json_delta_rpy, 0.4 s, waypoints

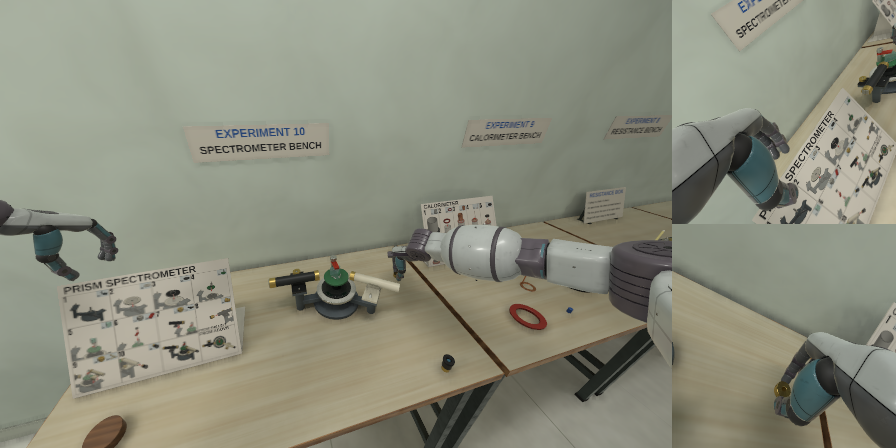R 814 -374 926, 0 -1 -100, 99 -14 0, 10, tips 21 39 152, 23 83 154, 9 56 79. L 663 517 1208, 0 0 -100, -94 34 0, 52, tips 21 -22 153, 33 -94 154, 9 -95 154. Base. Head -9 29. Camera 145 -14 1555, 87 -13 -48, -15 -99 0

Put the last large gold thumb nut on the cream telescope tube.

{"right": {"position": {"x": -42.2, "y": 46.9, "z": 98.2}, "rotation": {"roll": 0.8, "pitch": 0.4, "yaw": 25.3}, "grip": 0.00, "thumb": {"thumb_x": 1.4, "thumb_y": 8.8, "thumb_z": -2.0}, "index": {"index_x": 1.0, "index_y": -8.5, "index_z": -2.0}, "middle": {"middle_x": 0.0, "middle_y": -0.8, "middle_z": 0.7}}, "left": {"position": {"x": -0.5, "y": 0.1, "z": -1.2}, "rotation": {"roll": 0.0, "pitch": 0.1, "yaw": 0.0}, "thumb": {"thumb_x": -0.2, "thumb_y": 0.6, "thumb_z": -0.2}, "middle": {"middle_x": 0.3, "middle_y": -0.6, "middle_z": 0.2}}, "base": {"forward": 0.0, "left": 0.1, "turn_left": 0.0}, "head": {"pan": -0.1, "tilt": 0.0}}
